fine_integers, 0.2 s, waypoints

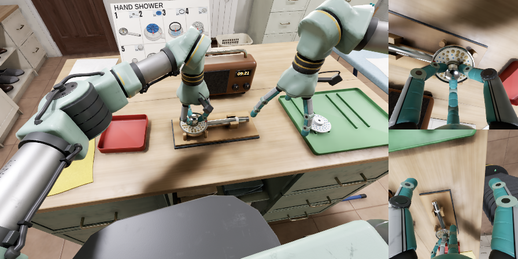R 411 -372 141, 0 -1 -100, -71 71 -1, 142, tips 0 -82 147, 71 41 147, -71 41 147. L 520 -131 77, 0 0 -100, -67 74 0, 24, tips 0 20 146, 20 -10 146, -15 -9 146. Base. Head -15 50. Camera 101 -23 534, 62 -16 -77, -26 -97 0
41121,-37203,14106,12032,-29007,101,14210,0,-8184,14667,7072,4083,14673,-7072,4080,14673,51976,-13063,7652,11296,-29283,-27,2446,0,2049,14627,1990,-1031,14630,-1540,-891,14608,0,0,0,-2619,8710

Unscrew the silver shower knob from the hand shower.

41107,-37196,14111,12037,-29006,102,14210,0,-8180,14669,7067,4080,14675,-7069,4078,14675,51929,-13136,7604,11291,-29293,-22,2357,0,2164,14630,2090,-1035,14631,-1647,-890,14609,2,-2,0,-2604,8711
